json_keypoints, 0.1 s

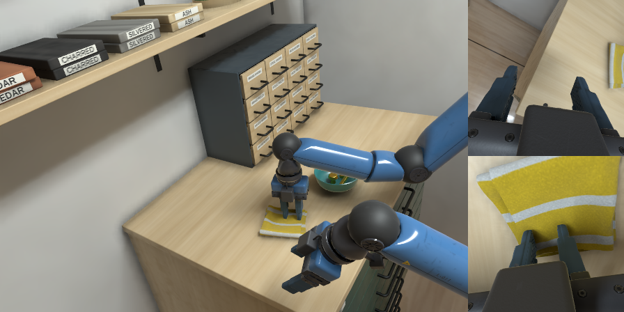R 605 -361 916, 0 0 -100, 89 -46 0, 29. L 680 -56 1048, 47 -44 -77, -49 -85 19, 70. Camera 790 439 1633, -5 -85 -52, -98 15 -15
{"right": {"points": [604.4, -361.7, 1036.2, 583.2, -349.8, 916.1, 626.8, -372.7, 916.2]}, "left": {"points": [623.8, -3.6, 1139.8, 658.4, -94.5, 1056.4, 702.3, -18.0, 1039.5]}}

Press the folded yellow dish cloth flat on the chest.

{"right": {"points": [604.3, -362.0, 1032.1, 582.7, -350.0, 912.1, 626.3, -373.0, 912.1]}, "left": {"points": [623.9, -4.1, 1139.5, 658.5, -95.0, 1056.1, 702.4, -18.5, 1039.2]}}
